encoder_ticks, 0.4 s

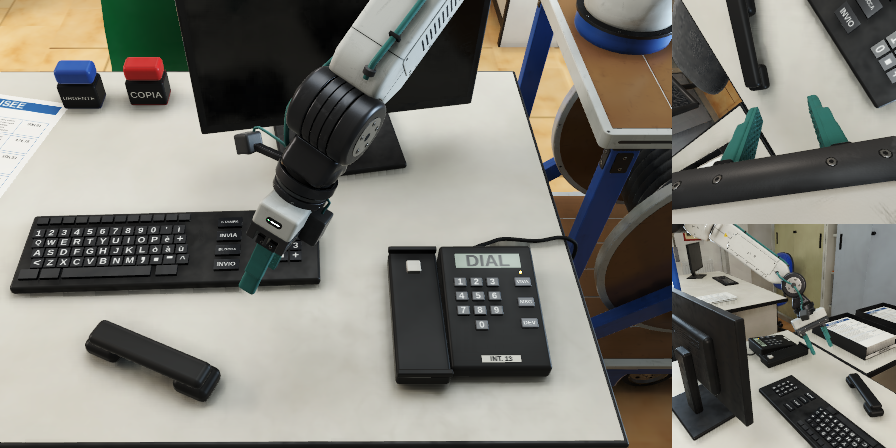R joints -45 50 75 -16 30 81, 847 535 135, 41 22 -89, -33 -87 -36, 52. Camera 759 1017 768, 0 -66 -75, -100 0 0
1539,2618,2897,1870,2386,2965,52

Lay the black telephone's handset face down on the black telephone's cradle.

1554,2761,2693,1853,2387,3008,52
